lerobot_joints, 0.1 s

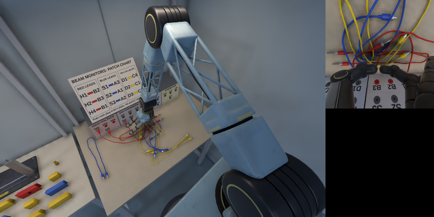R joints 14 65 6 103 -4 0 -92, 727 -89 66, 23 4 -97, 10 99 7, 4, tips 0 -18 156, 30 123 159, 0 9 157, -30 119 162. Torso joints 815. Camera 142 217 952, 51 -42 -75, -64 -77 0
{"j1.pos": 14.2, "j2.pos": 65.3, "j3.pos": 5.7, "j4.pos": 102.6, "j5.pos": -4.1, "j6.pos": -0.5, "j7.pos": -92.1, "grip.pos": 3, "thumb_x.pos": 0.0, "thumb_y.pos": -17.8, "thumb_z.pos": 156.4, "index_x.pos": 30.3, "index_y.pos": 122.7, "index_z.pos": 158.8, "middle_x.pos": 0.0, "middle_y.pos": 9.5, "middle_z.pos": 157.2, "ring_x.pos": -30.3, "ring_y.pos": 118.8, "ring_z.pos": 162.1, "t1.pos": 814.9}

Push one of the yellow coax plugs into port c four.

{"j1.pos": 11.9, "j2.pos": 69.1, "j3.pos": 3.9, "j4.pos": 98.5, "j5.pos": -4.8, "j6.pos": 0.4, "j7.pos": -92.1, "grip.pos": 7, "thumb_x.pos": 0.0, "thumb_y.pos": -18.7, "thumb_z.pos": 157.7, "index_x.pos": 30.3, "index_y.pos": 125.0, "index_z.pos": 156.7, "middle_x.pos": 0.0, "middle_y.pos": 15.9, "middle_z.pos": 159.9, "ring_x.pos": -30.3, "ring_y.pos": 121.8, "ring_z.pos": 159.1, "t1.pos": 815.0}
